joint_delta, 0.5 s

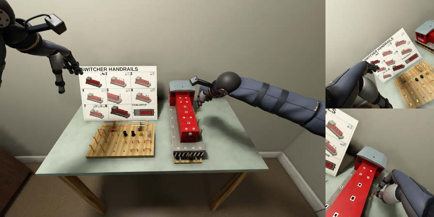R joints 83 47 -82 100 -125 67 -113, 631 -181 964, 7 17 -98, 99 -11 5, 0, tips 15 42 124, 16 55 125, 6 44 68, -10 41 61, -21 40 56. L joints 74 43 -27 105 57 -115 33, 539 288 1153, 0 0 -100, -100 0 0, 96, tips 15 12 123, 21 -106 124, 4 -106 125, -13 -107 122, -28 -104 102. Torso joints 652. Base. Camera 135 -2 1373, 76 -2 -65, -2 -100 0

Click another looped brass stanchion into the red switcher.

R484500493500482486509500t502505499i500496499m500500500r500500500l500500501 B500500500
